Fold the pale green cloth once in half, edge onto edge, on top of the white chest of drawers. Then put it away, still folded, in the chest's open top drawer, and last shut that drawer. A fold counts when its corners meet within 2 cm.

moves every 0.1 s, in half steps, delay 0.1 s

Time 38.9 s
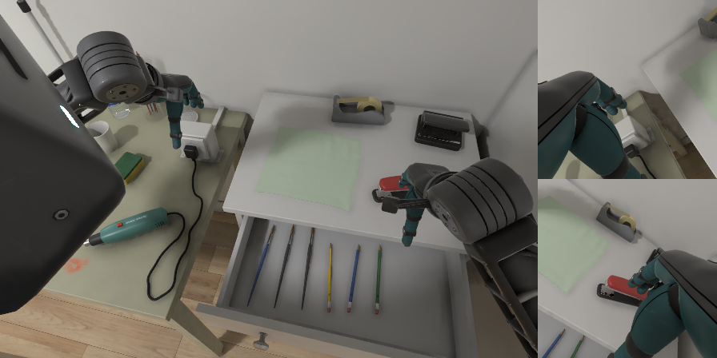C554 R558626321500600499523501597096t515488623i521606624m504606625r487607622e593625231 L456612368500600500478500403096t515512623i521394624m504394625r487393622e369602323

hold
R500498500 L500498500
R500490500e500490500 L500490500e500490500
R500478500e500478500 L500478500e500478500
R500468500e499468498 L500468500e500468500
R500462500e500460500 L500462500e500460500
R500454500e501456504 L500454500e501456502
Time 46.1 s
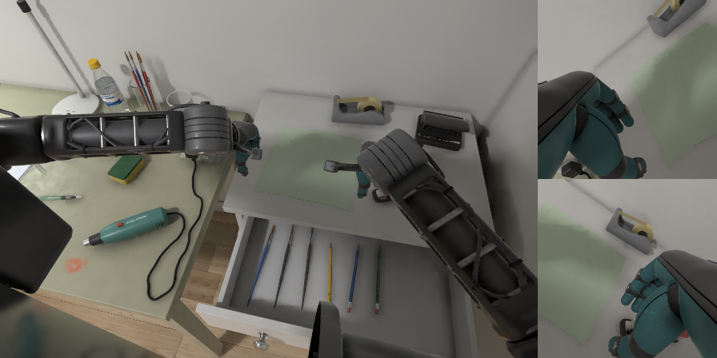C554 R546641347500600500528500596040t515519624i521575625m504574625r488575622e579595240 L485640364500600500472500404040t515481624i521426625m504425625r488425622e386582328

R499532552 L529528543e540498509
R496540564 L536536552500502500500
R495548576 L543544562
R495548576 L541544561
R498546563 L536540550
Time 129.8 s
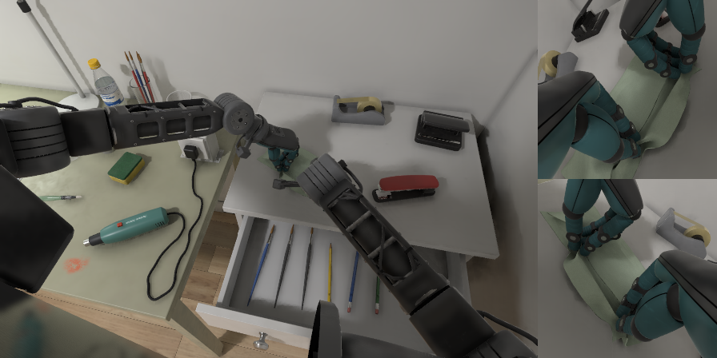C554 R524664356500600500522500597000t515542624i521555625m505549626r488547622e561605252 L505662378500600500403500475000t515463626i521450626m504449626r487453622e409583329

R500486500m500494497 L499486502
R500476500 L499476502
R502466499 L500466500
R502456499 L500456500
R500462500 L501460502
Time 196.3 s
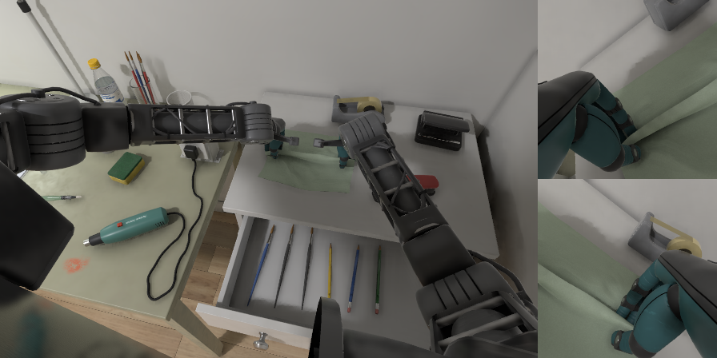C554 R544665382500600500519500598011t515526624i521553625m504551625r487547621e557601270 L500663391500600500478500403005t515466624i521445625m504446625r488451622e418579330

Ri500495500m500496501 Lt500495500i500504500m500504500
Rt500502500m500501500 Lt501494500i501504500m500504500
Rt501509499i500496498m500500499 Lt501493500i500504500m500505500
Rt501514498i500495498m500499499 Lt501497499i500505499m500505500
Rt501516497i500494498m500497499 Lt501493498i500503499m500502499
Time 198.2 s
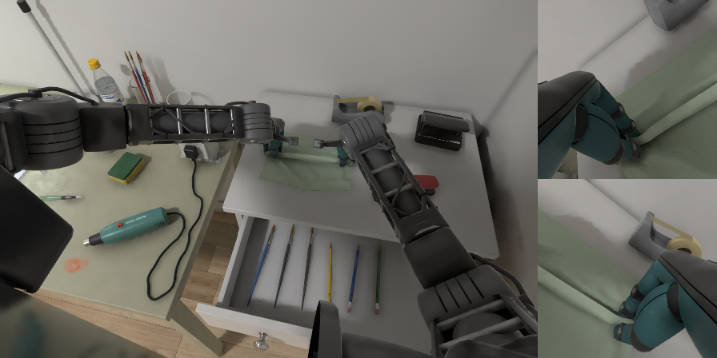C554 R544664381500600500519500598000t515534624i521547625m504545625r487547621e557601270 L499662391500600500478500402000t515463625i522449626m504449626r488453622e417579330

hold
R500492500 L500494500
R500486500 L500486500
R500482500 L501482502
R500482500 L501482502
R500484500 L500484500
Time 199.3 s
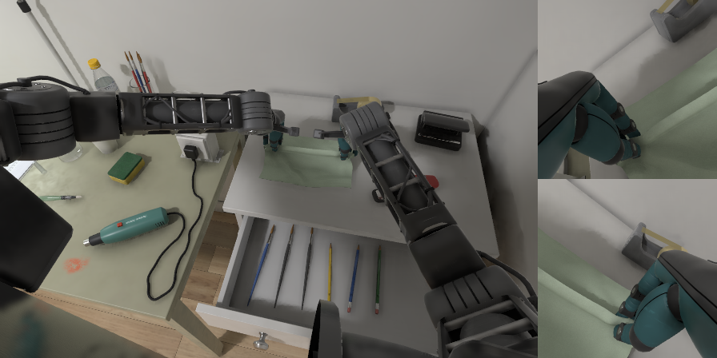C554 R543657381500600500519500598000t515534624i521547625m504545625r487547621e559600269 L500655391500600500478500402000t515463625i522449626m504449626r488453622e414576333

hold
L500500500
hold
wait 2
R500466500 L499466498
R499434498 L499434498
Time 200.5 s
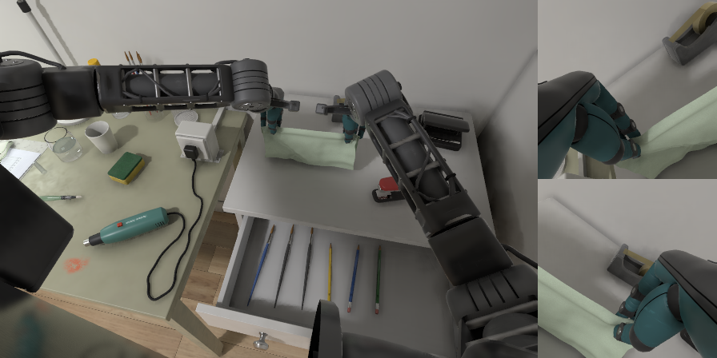C554 R543638380500600500519500598000t515534624i521547625m504545625r487547621e564598269 L499637389500600500478500403000t515463625i522449626m504449626r488453622e408569337

R492490465496500501500 L490490467496500501500
R489494449494502502500 L487494450494500502500
R487496433 L487496435494500502500
R483498420496502501500 L484496423494500502500e470504498
R480498412494502500500 L480498412e470504496
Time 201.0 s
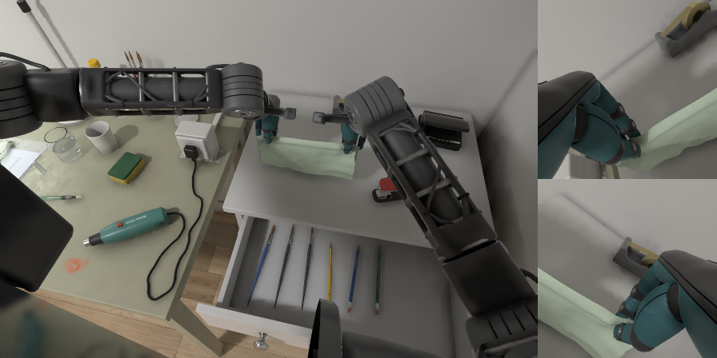C554 R540636366499600498520503598000t515534624i521547625m504545625r487547621e567599261 L496634376499600496478496403000t515463625i522449626m504449626r488453622e403570337

R480498410494502500500 L480496410496500501500e471508494
R480500410494502502500 L480498410494500502500e475512493
R481500414494502502500 L481500416494500502500e481512493
R483500420494502502500 L481502422494500502500m500506497e485512492
R484508425492500502500 L482508426492500502500e489514491
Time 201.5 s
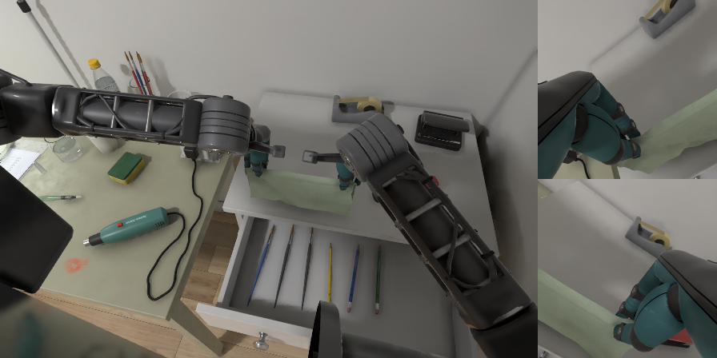C554 R534635340498600493522508597000t515534624i521547625m504545625r487547621e573599241 L490634350498600492478492403000t515463625i522449626m504449626r488453622e394573335

R485520429488500501500 L483518428488500503500e493516490
R487528441486500502500 L487528441487500504500
R490534457488500503500 L490534457488500503500
R494536481490500503500 L496536480490500503500
R500538500490500503500 L499536498490500503500
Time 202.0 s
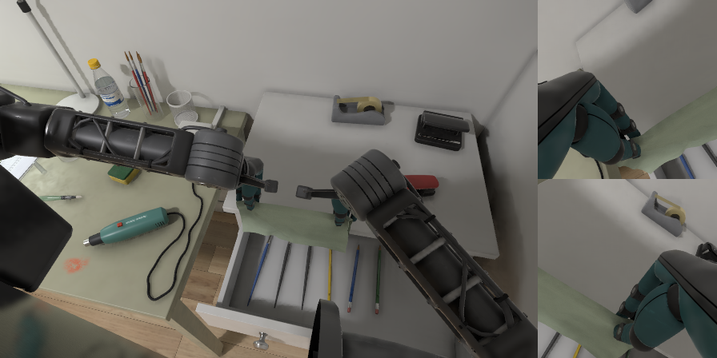C554 R531643326496598483522518596000t515534624i521547625m504545625r487547621e574598232 L487641336496598482478482404000t515463625i522449626m504450626r488453622e393577332

R502536514490500503500 L501534512490500503500
R504534520490500501500 L503534518490500501500
R507530529490500501500 L507530529490500501500
R509524543488500503500 L510526543488500503500
R513522559488500503500 L516522560488500503500e526492509
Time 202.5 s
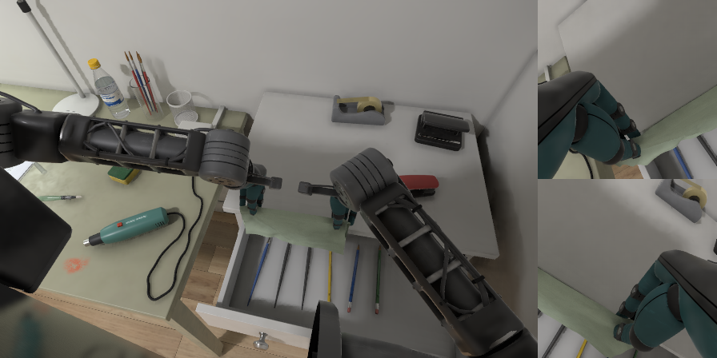C554 R532651331494596474522527594000t515534624i521547625m504545625r487547621e571601238 L488649340494596474479473406000t515463625i522450626m504450626r488453622e395579331

R517520572488500503500 L515522573488500501500e530488510
R517520578488498503500 L517520578488500501500
R517520580490498503500 L517522580490500503500
R518524582492500500500 L520524582492500502500
R519526584492500500500 L519526584494500502500
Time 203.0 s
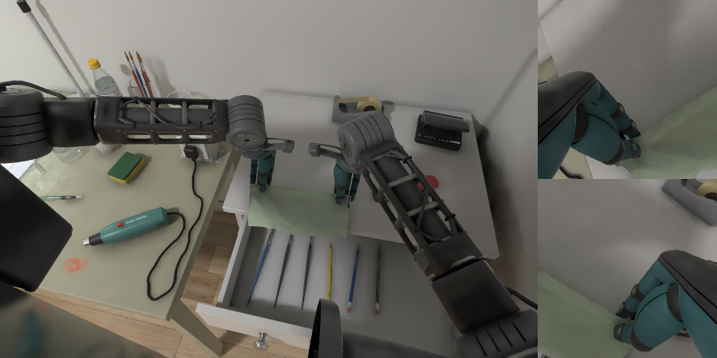C554 R537657350491593463520538590000t515534624i521547625m504545625r487547621e565602257 L493655360491592463480462410000t515463625i522450626m504450626r488453622e404578333

R517522578494500502500 L517524578494500502500
R515520564496500501500 L515522566494500500500
R510516543 L509516543
R505510524500500500500 L503510524
R501504510 L501506510
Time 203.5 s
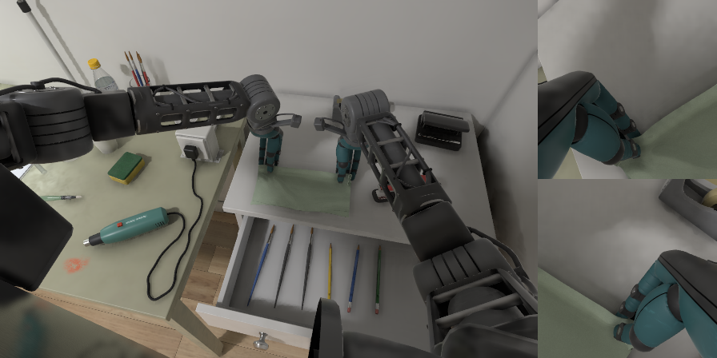C554 R540662368490590459520543588000t515534624i521547625m504545625r487547621e556597278 L497660377491590458480457412000t515463625i522450626m504450626r488453622e422576331

hold
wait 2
Rt501513496m501497498r500501500 L500500500m501505497
Rt501508498i500499500m500504500r499506501 Lt501488496i498502499m500499499r499494501
Rt500497500i501515503m500514501r500513501 Lt500503499i499489501m500489500r499484501
Rt500489500i500521501m500523501r499522501 Lt500514499i499483501m500485500r499477500
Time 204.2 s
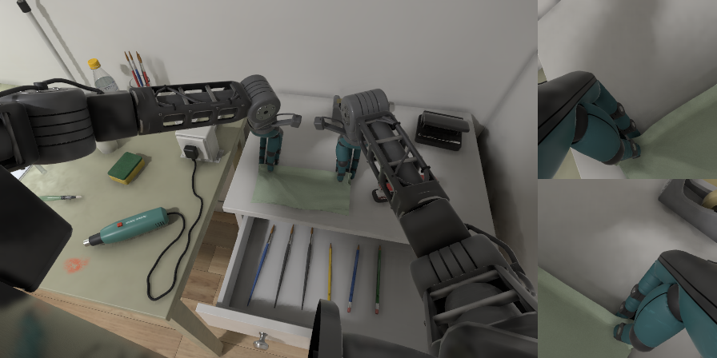C554 R540662368491591459520542588000t515535624i521549625m504548625r487550622e556597278 L497661378491590458480457412000t515462625i521448626m504447626r487450622e422576331

Rt500486501i500522500m500518501r500516500 Lt500517500i500481500m500482500r500483499
Rt500491501i500513499m500513500r501508499 Lt500513500i500488499m500488500r501490499
Rr501505499 Lt500505500
Ri500503500
Li500498500r500499500
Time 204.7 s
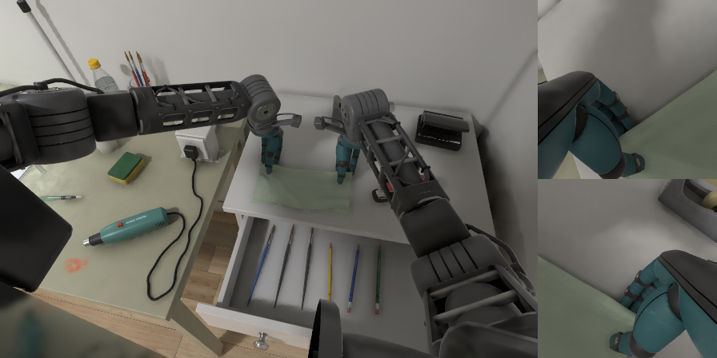C554 R540662368491591459520542588033t515522625i521570625m504571626r488570621e556597278 L497661378491590459480457412034t515478624i521430625m504428626r488429622e422576331

Ri500503500
L500500500
hold
R500500500 L500498500
R500498500 L500496500i500498500
R500496500i500503501 L500496500i500499500
R500494500 L500494500i500501500
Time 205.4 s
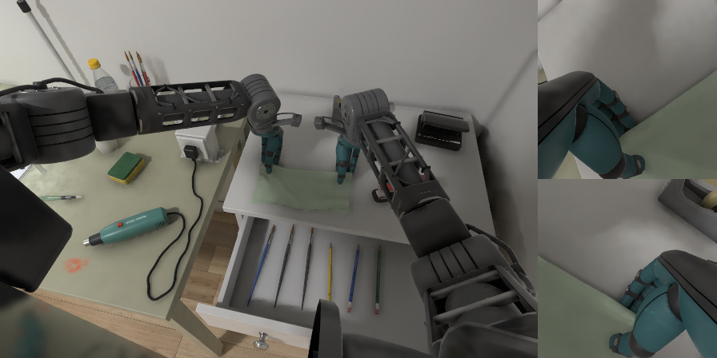C554 R540662368491591459520542588034t515522625i521572625m504571626r488571621e556597278 L497660378491591459480457412035t515478625i521428625m504428626r487428622e422576331

R502492499t500499500i499500500m500501500r500501500 L500492500t500501500i500501500r500499500
R500484494504500499500i500499500 L497484497504500501500
R500476487506500498500t500498500m500502500r500502500 L493476490506500500500t500502500i500498500m500498500r500498500e465490515
R501464477508500498500 L487464479508500498500t500501500
R504452470508500498500t500498500i500501500m500502500r500502500 L484452473508500498500t500502500i500498500r500498500
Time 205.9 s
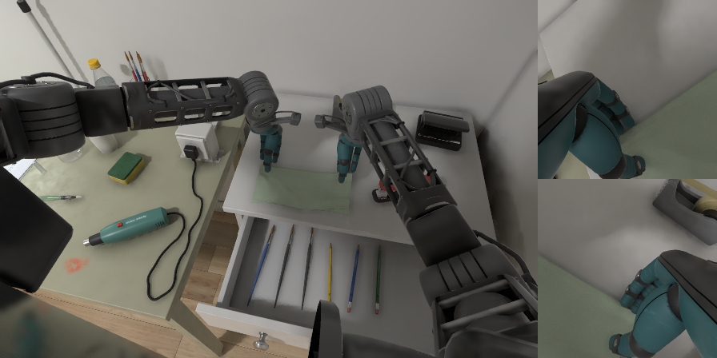C554 R541658366491592462520539590037t515521625i521573626m504573626r488573621e558598275 L496656376491592462480461410037t515479625i521427625m504427626r487427622e418575333

R503442462506502498500 L482442468506500498500
R503442460506500500500 L482440468506500498500
R503462474 L487460479
R502488491500500500500
hold
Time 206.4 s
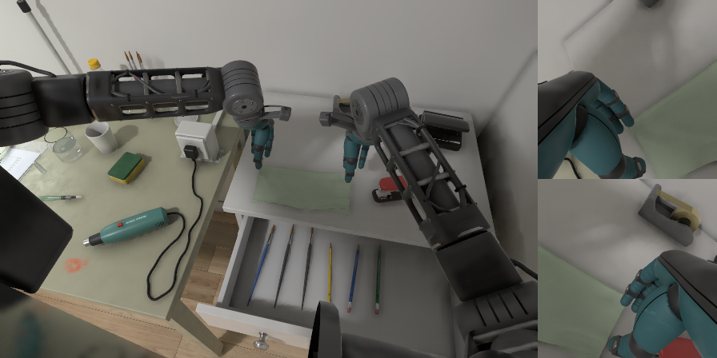C554 R541645358492594467521534592039t515520625i521574626m504574626r488575621e565599265 L492643369492594467479466408039t515481624i521426625m504426626r487425622e404572336

hold
R499520519512500497500 L509520516512500497500
R497538538524500495500e493506496 L519540530524500495500
R495546539527500494500 L519548530527500494500
R498542534529500493500 L518542526529500493500
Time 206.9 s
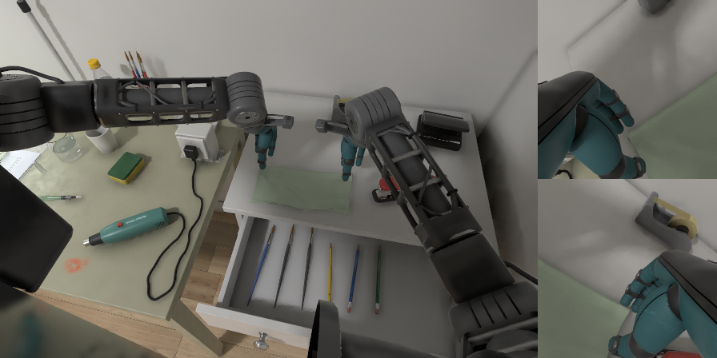C554 R541652365496598480522521595040t515520625i521574626m504574626r488575621e564600264 L495650375495598480478479405040t515481624i521426625m504426626r487425622e407575334

R496542522529500493500 L511540516529500493500e505516490
R497540511527500494500 L506540507527502492500e501516489
R497538505518500497500 L502538501517502495500e503518489
R498536501 L501538498e509516489
R499532498502500499500 L501530498
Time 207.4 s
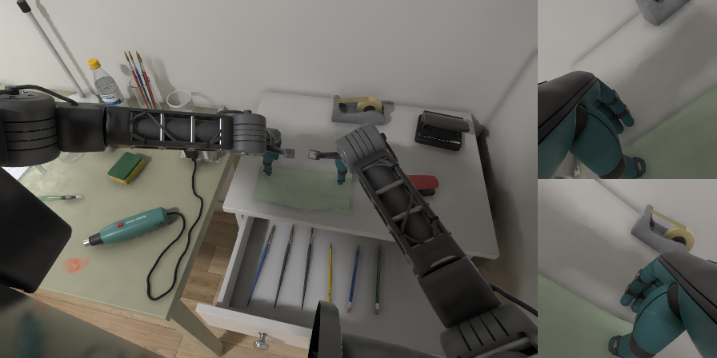C554 R541663368499600498522502598040t515520625i521574626m504574626r488575621e561603259 L497661378499600498477498403040t515481624i521426625m504426626r487425622e409579331

R499522496 L499522496
R499514496 L498514499
Lm500499500
Lm500498500
Rt500506500i500494500m500494500r500495500 Lt501494500i500504500m500505500r500505500
Lm500505500
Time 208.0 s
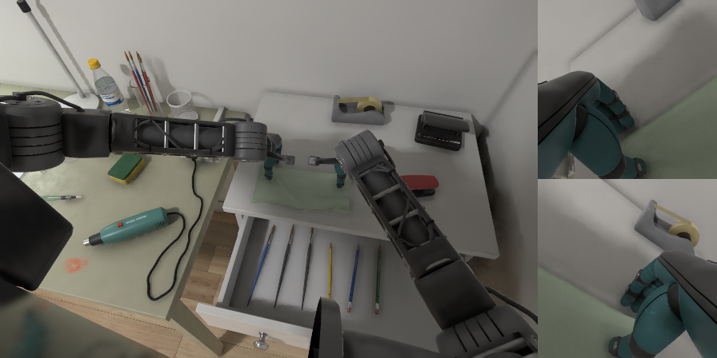C554 R541664369499600498522502598040t515519625i521573626m504574626r488574621e560603259 L497663378500600498477498403039t514481624i521427625m504427625r487425622e409580331

Ri500493500m500494500 Lr500505500
Rt500507500i500493500m500494500r500495500 Lt500495500i500504500m500505500r500505500
Rt501502500i500493500m500494500 Lt500495500i500504500m500505500r500505500
Ri500493500m500494500r500496500 Lt500495500i500504500m500505500r500505500
Ri500493499m500494499r500496500 Lt500495500i500505500m500505500r500505500
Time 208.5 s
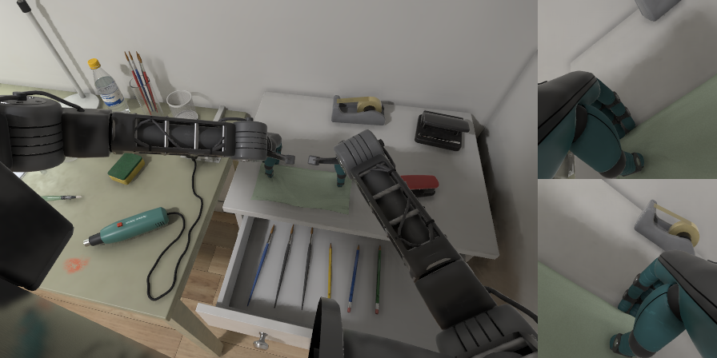C554 R541664369499600498522502598026t514522625i521563626m504564626r488566621e560604259 L497663378500600498477498403026t515475625i521431625m504435625r487434622e409580331

Ri500493499m500494499r500496500 Lt501494500i500505500m500505500r500505500
Ri500493500m500495500r500496500 Lt501494500i500505500m500505500r500505500
Ri500495500m500496500r500495500 L496508495t501494500i500506500m500505500r500506500
Ri500494500m500495501 Lt500494500i500506500m500505500r500506500
Ri500494499m500495500r500495500 Lt500494500i500506500m500505500r500506500
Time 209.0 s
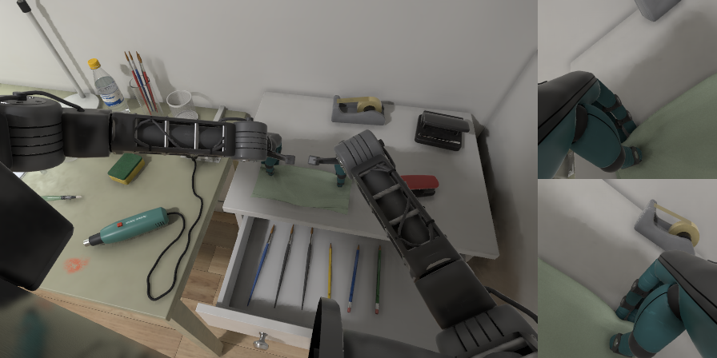C554 R541664369499600498522502598017t515522625i521553626m504555625r488559621e560604259 L497663378500600498477498403012t515467625i521438626m504444625r487443622e409580331

Ri500494499m500495500r500495500 Lt500494500i500507500m500505500r500506500
Rm500494500r500495500 Lt500493499i500507499m500506499r500506500
Rt500506499m500499499r500491500 Lt501498499i500508499m500506499r500506500
Rt501513498i499497499m500499499r500492500 Li500508499m500506499
Rt501518496i499494497m501498498 Li500508499m500506499
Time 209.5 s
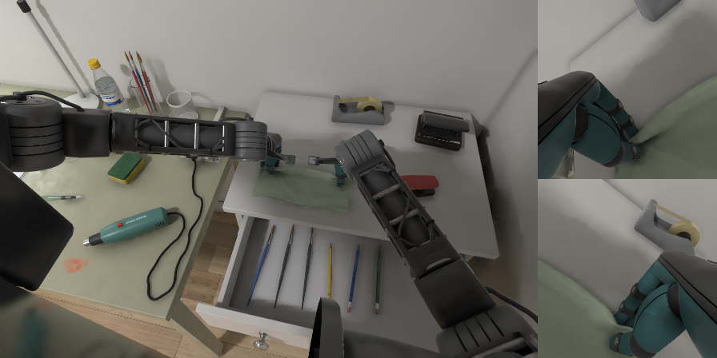C554 R541664369499600498522502598010t515523624i521547624m504549625r487551622e560604259 L497663378500600498477498403004t515465625i521444626m504448626r487451622e409580331

R499510496t502517496i499493497m501497498 Li500508498
Rt501513497i499493497m500496499 Lt501493499i499504499m501502499
Lt501487497i499506498m501504498
Rt501512497 Lt501482494i499509496m501505497
Rt502513497m501496499 Lt501482494i499510496m501506497
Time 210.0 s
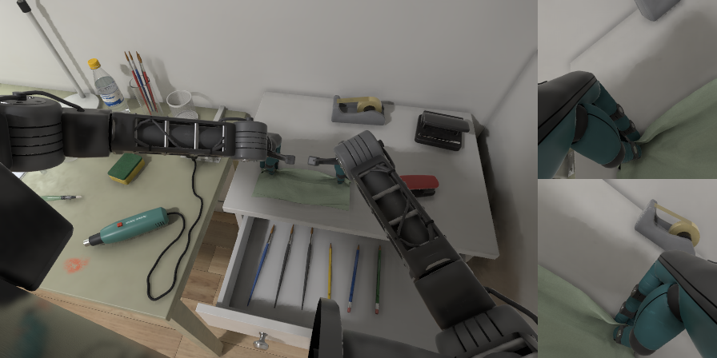C554 R541665369499600498522502598001t515531623i519546624m504548625r487547622e560604259 L497663378500600498477498403000t515464625i521449626m504450626r487453622e409580331

Lt501482494
hold
Rt502514497m500496498 L496506495
R500506494 L497504497
R500502494t502514496 L497500497m500507497
R501498496m500495498 L497496497
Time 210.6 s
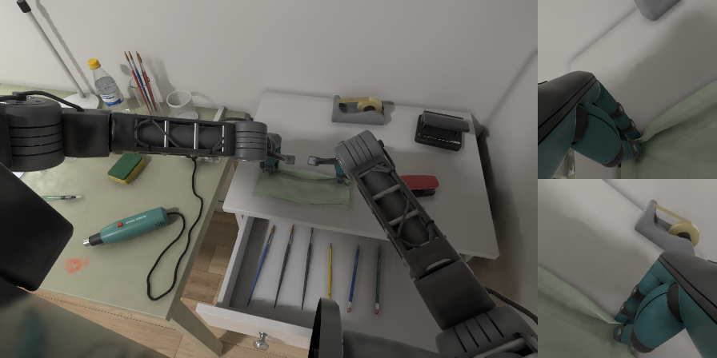C554 R541664368499600498522502598000t515532624i519547624m504547625r487547622e560604259 L497663378499600498477498403000t516463625i522448626m505450626r487453622e409580331

R499490496 L497488497
R499478496 L499478496
R498470494 L498470494
R499462490 L500462492
R499468490 L498468492
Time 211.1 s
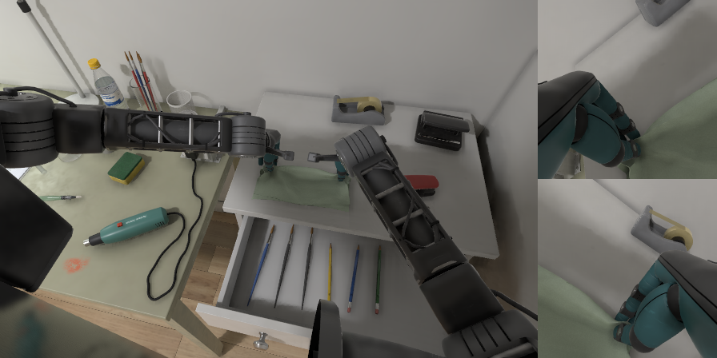C554 R540659367500600498522502598000t515533624i519547624m504546625r487547622e562603258 L496657376499600498477498403000t516463625i522448626m504451626r487453622e407579332

R499484496 L499484496
hold
hold
hold
hold
R501456496 L499454496e489480514
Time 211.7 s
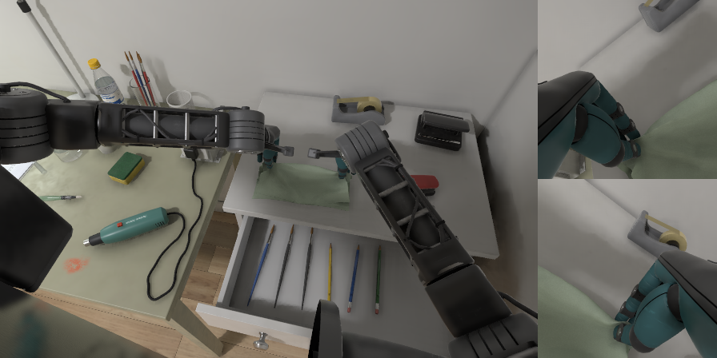C554 R540656366500600498522502598000t515533624i519547624m504546625r487547622e563603257 L496654375499600498477498403000t516463625i522448626m504451626r487453622e405578333

R499414490 L499412490e477464521
R498412486 L497412488e477466519
R495438476 L494440479e483478511
R492468467496500501500 L493468469496498501500
R493488460494500502500 L495486462494498502500
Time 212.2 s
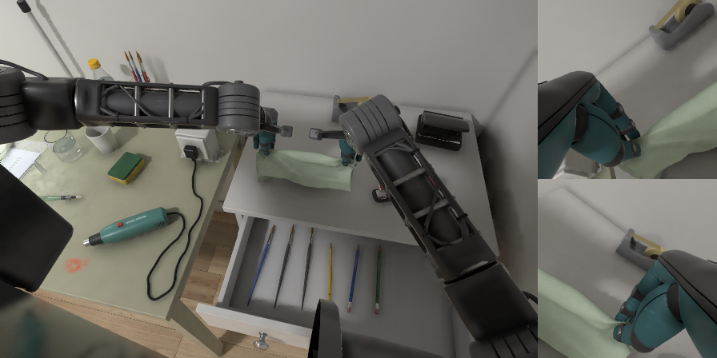C554 R539638362499600498522502598000t515533624i519547624m504546625r487547622e567601255 L495637371499600498477498403000t516463625i522448626m504451626r487453622e400571336

R494498450494500502500 L492498450494500502500
R492500438494500502500 L490500438494500502500
R489502428492500500500 L489500428492500502500e489506497
R490502422492500500500e523490450 L490500424492500502500e491506497
R489500420492500502500e525486445 L490498422494500502500e492510494
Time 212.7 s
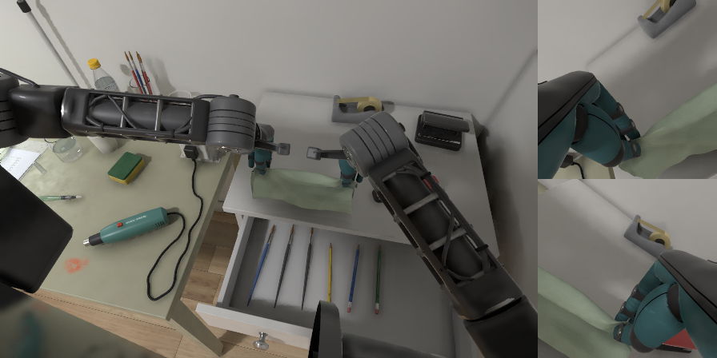C554 R537638345499600492522508597000t515533624i519547624m504546625r487547622e571600246 L493636355498600492478492403000t516463625i522448626m504451626r487453622e397573335

R490500417492500502500 L491500419494500502500e493514492
R489502420492500502500 L490502422492500502500e498514492
R491502426494500502500 L489502426492500502500
R491510428494500502500 L491510428492500502500
R491522428492500500500 L491522426492500502500
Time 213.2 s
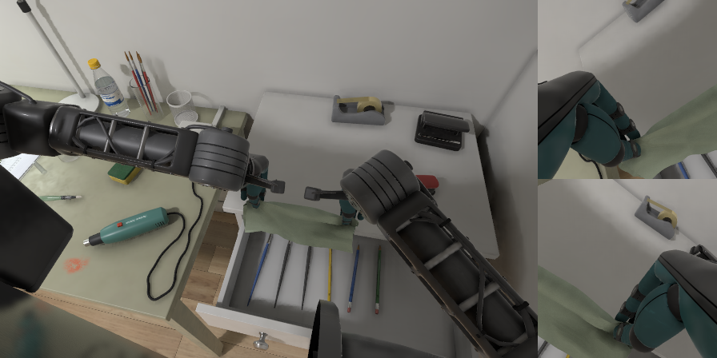C554 R534638324497599487522513597000t515533624i519547624m504546625r487547622e577596230 L490636334497599486478486403000t516463625i522448626m504451626r487453622e396576333

R491540426492500500500 L490538424492500502500e505528482
R490554424492500502500 L490552424492500502500e506530479
R491566428492500502500 L491566428492500502500e507534475
R492572436492500502500 L492574436494500502500e506536471
R492576452492500502500 L492576450494500502500e505534474
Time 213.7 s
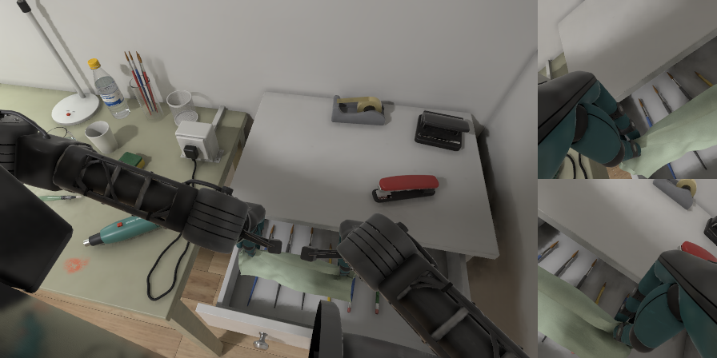C554 R531651303495598480521520595000t515533624i519547624m504546625r487547622e579590215 L487650313495598479479479405000t516463625i522448626m504451626r487453622e397584328

R494578466494500502500 L494576464494500502500e503530476
R497578482 L497576482496502501500e504526478
R498576494 L500574494e505520480
R504558513506500498500 L502556514506500498500e506512486
R508538533512500497500 L505538532512500497500e507506494
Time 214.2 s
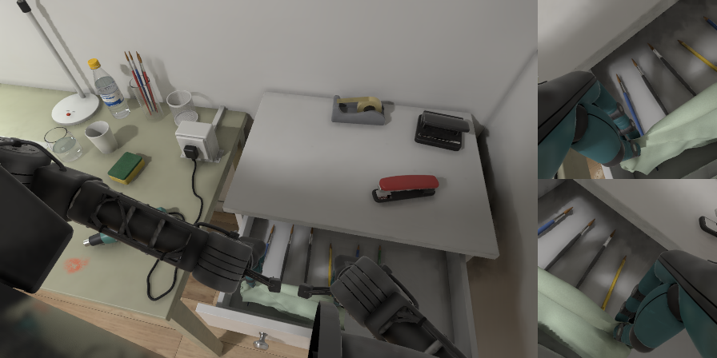C554 R530673298495597478521523595000t515533624i519547624m504546625r487547622e574594211 L487671308494597478478477405000t515463625i522448626m504451626r487453622e399593320

R512526549513500496500 L512528547513500496500e509500502
R513524557513500496500 L514526556513500496500e511498503
R512530555518500497500 L512530555517500495500e512502499
R510536547522502496500 L510538547521500494500e514508492
R509540537524502495500 L508540535522500496500
